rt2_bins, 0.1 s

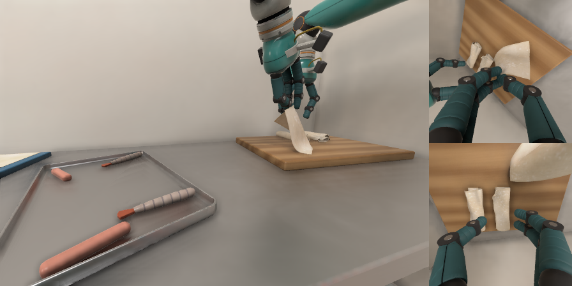R 601 -427 951, 0 0 -100, 10 99 0, 47, tips 0 -33 145, 12 31 146, -12 31 147. L 509 -315 976, 24 -50 -83, -35 76 -55, 0, tips 0 2 145, 12 -6 147, -12 -3 146. Base. Head -18 12. Camera 185 -29 969, 93 -30 -21, -31 -95 0

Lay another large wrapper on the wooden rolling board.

0 128 128 128 128 128 128 159 128 128 128 128 128 128 128 128 128 128 130 126 128 128 128 255 128 128 128 128 128 128 128 128 128 128 128 128 128 128
